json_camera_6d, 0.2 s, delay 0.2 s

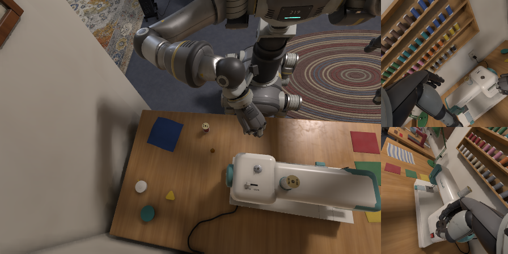R 188 0 566, 17 38 91, 56 72 -40, 15, tips 12 26 104, 20 53 105, 5 53 105, -8 35 49, -18 34 44. L 295 -87 291, 16 37 91, 14 -92 35, 81, tips 13 10 103, 18 -89 104, 3 -89 105, -11 -90 102, -24 -88 86. Camera 828, -16 -37 -91
{"right": {"position": [0.188, 0.000, 0.566], "rotation": [0.809, -0.581, 0.092, 0.564, 0.723, -0.400], "gripper": 0.015, "thumb": [0.012, 0.026, 0.104], "index": [0.020, 0.053, 0.105], "middle": [0.005, 0.053, 0.105], "ring": [-0.008, 0.035, 0.049], "little": [-0.018, 0.034, 0.044]}, "left": {"position": [0.295, -0.087, 0.291], "rotation": [-0.976, -0.075, 0.203, 0.145, -0.924, 0.353], "gripper": 0.081, "thumb": [0.013, 0.010, 0.103], "index": [0.018, -0.089, 0.104], "middle": [0.003, -0.089, 0.105], "ring": [-0.011, -0.090, 0.102], "little": [-0.024, -0.088, 0.086]}}

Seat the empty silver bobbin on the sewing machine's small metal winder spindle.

{"right": {"position": [0.184, 0.059, 0.493], "rotation": [0.839, -0.540, 0.070, 0.518, 0.754, -0.403], "gripper": 0.000, "thumb": [0.012, 0.033, 0.102], "index": [0.019, 0.051, 0.104], "middle": [0.005, 0.051, 0.104], "ring": [-0.008, 0.036, 0.048], "little": [-0.018, 0.034, 0.044]}, "left": {"position": [0.295, -0.087, 0.292], "rotation": [-0.976, -0.076, 0.202, 0.145, -0.924, 0.353], "gripper": 0.081, "thumb": [0.013, 0.010, 0.103], "index": [0.018, -0.089, 0.104], "middle": [0.003, -0.089, 0.105], "ring": [-0.011, -0.090, 0.102], "little": [-0.024, -0.088, 0.086]}}
